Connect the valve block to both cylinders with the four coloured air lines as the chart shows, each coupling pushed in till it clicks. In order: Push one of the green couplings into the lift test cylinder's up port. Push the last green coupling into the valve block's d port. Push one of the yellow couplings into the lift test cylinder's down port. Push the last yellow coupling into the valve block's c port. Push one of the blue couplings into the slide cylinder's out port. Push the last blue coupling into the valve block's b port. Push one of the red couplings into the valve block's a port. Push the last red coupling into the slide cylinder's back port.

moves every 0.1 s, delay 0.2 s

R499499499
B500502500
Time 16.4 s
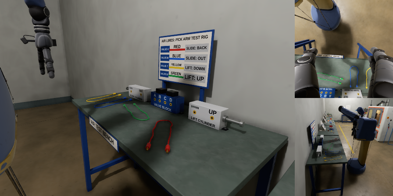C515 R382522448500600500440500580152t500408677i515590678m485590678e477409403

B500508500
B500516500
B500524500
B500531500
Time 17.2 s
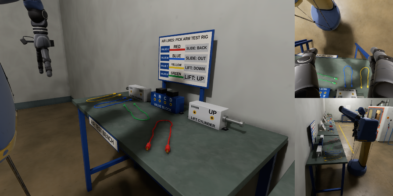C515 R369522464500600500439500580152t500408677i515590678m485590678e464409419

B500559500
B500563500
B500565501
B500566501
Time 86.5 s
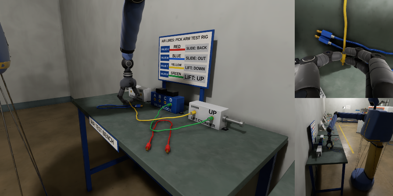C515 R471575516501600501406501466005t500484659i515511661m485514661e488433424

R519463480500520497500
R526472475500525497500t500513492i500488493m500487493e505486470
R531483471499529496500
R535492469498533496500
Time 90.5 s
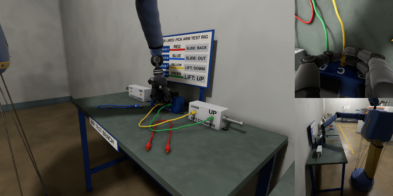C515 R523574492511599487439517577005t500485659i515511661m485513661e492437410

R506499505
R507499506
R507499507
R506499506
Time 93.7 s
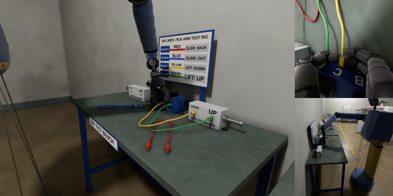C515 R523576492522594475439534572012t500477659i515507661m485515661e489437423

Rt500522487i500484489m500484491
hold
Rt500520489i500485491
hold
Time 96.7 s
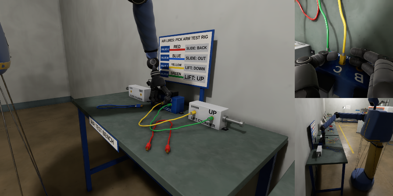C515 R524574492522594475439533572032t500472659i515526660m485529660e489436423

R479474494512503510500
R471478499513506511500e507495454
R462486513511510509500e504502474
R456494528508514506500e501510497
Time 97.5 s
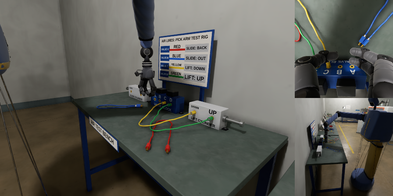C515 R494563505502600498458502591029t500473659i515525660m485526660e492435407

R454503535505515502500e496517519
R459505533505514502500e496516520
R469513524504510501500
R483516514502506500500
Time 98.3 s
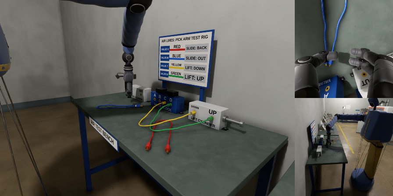C515 R469572525500600506486494599029t500473659i515525660m485526660e489447420

hold
hold
hold
hold
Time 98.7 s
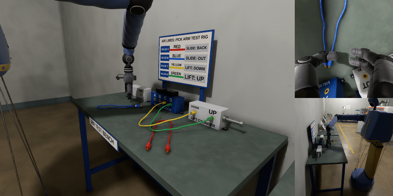C515 R470573525500600507486493599029t500473659i515525660m485526660e489448420

R500499500
hold
R499499499
hold
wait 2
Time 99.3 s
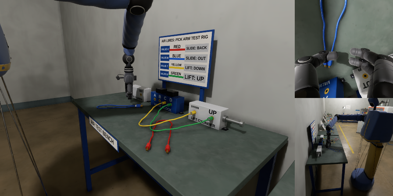C515 R470573524500600507486493599029t500473659i515525660m485526660e489448419

R499500500t500491500i500509500m500508500
R499501500t500487506i500517512m500517512
R499504500t500481516i500518516m500518516
R499506499t500483516
R499508499i500508507m500508507
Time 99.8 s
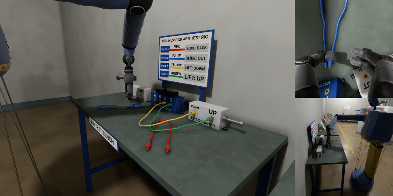C515 R470573524500600507486493599052t500463663i515538668m485538668e489448420

R499509499t500496503
R498509499i500503502
R499507497
R501504491
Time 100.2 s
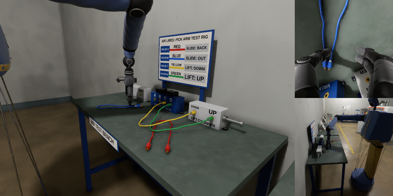C515 R470578524500600507486493599078t500449677i515549678m485549678e489451420

R502500486
R502499483t500499500
R501499482
R500499485t500498501e503497486
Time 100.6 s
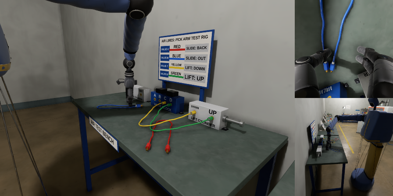C515 R471579520500600507486493599077t500450676i515550678m485550678e490452414

R499499491e501499493
R500499496e500503497
Re500503499
Rt500499500
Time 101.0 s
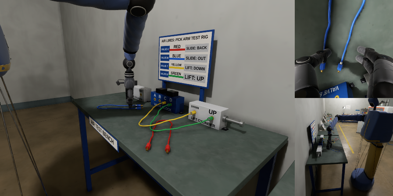C515 R472579514500600507486493599078t500449677i515550678m485550678e491451410

hold
Rt500503499i500496498m500496498
R499496500t500510490i500488486m500488486
R500492501t500512486i500488485m500488485
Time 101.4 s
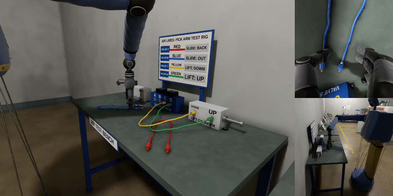C515 R472580514500600507486493599077t500449677i515549678m485548678e491451411

R506491502499501500500t500512484i500489486m500489486
R513493502498501500500t500510490i500489493m500490493
R519497503497501500500i500490497m500490497
R520500502496502499500i500494499m500494499
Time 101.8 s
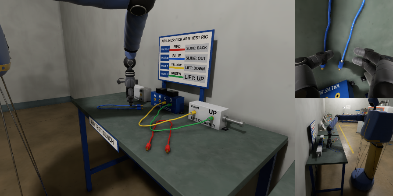C515 R476577514500600506487494599044t500465660i515532661m485532661e491450411

R516501501496502499500t500503500i500497500m500497500e498499513
R510500501t500498503i500499500e498498510
R505499500t500502499i500496499m500496499
Rt500504499i500499500m500499500
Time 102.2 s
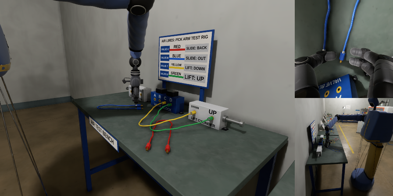C515 R483578515500600501489499599034t500469658i515526660m485526660e490449415

Rt500505498i500498499m500497499
Rt500503500i500501500m500501500
hold
R499501500499502500500
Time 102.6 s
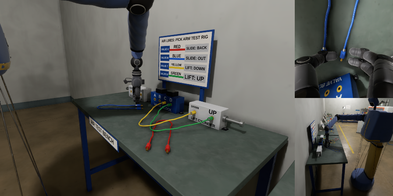C515 R484578515500600501489499599028t500473658i515524659m485524660e490448415

R499505500499504500500i500501501
R499509500500504499500
R499511499500504499500
R498508499
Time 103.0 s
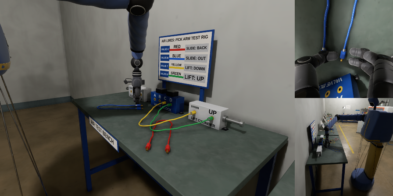C515 R484580515500600500493500600029t500473658i515525660m485525660e490450416

R498505500
hold
hold
R499499500
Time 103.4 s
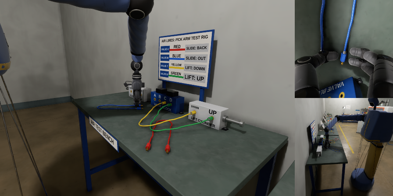C515 R484584514501600500496500600029t500473658i515525660m485525660e490452416

R499499500
Rt500504501i500496500m500496501
Rt500505501i500495500
R498499501t500505500i500495500m500495500
Rt500504500i500495500m500494500
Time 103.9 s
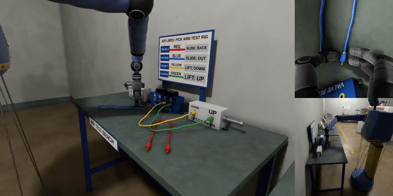C515 R484584514501600500496500600023t500477659i515522660m485522660e490453416

Ri500495500m500495500
Rt500503500i500495500m500495500
Rt500503500i500495500m500495500
Rt500504500i500495500m500495500
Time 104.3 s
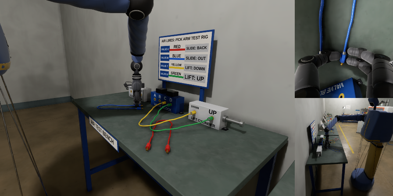C515 R484584515501600500496500600013t500481659i515516660m485516660e489453417

Rt500504500i500495500m500495500
Rt500505500i500495500m500494500
Rt500499499i500494499m500500499
Rt500505497i500496498m500496498
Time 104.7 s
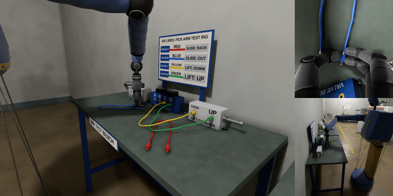C515 R484584515501600500496500600006t500483660i515512661m485513661e490453417

Rt500513492i500491494m500489494
Rt500520488i500486491m500484491
Rt500521486i500484490m500482490
Rm500482489
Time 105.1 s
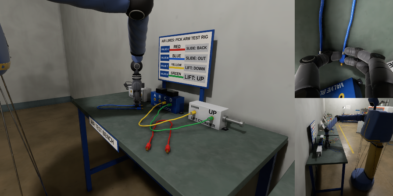C515 R484584515501600500496500600005t500484660i515510661m485512661e489453416

hold
Ri500483489m500481489
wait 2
R498496500
R499493500
R499487501
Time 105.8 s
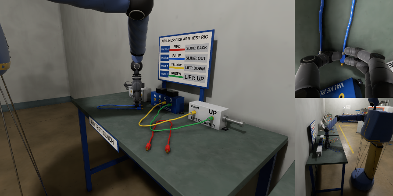C515 R484584515501600500496500600004t500484660i515510661m485512661e490452416

R498482501500499500500
R496474503500497500500e501485502
R493467507500494500500
R489464513500488500500
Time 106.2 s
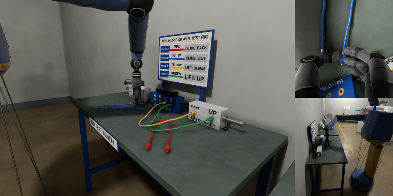C515 R484578515501600500495500600004t500484660i515510661m485512661e490448416

R486467520500482500500
R482478528499475500500
R479491534499471500500e490490539
R481505533499473500500
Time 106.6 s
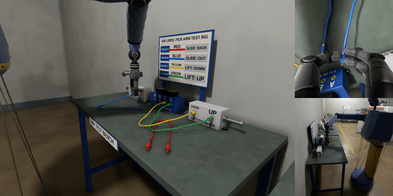C515 R478563524501600501467499594004t500484660i515510661m485512661e489439423

R487512529500478500500
R497516521501486500500
R505517514501493500500
R509513510
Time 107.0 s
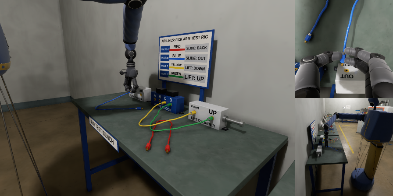C515 R473568537500600500438500578004t500484660i515510661m485512661e484440437

R508507509
R506502507e497502509
R504499504
hold
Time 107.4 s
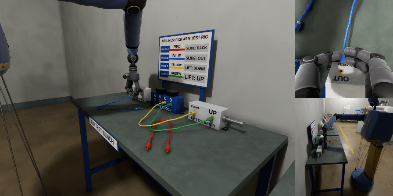C515 R476573540500600501436499577004t500484660i515510661m485512661e482443441

hold
hold
R501499501
R502499502
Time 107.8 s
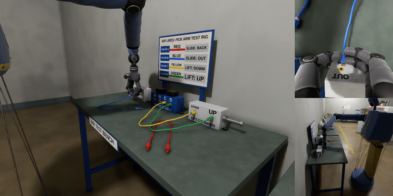C515 R477572541500600501436499577004t500484660i515510661m485512661e482442441

R503498503
R503498503
R503499503
R503500503
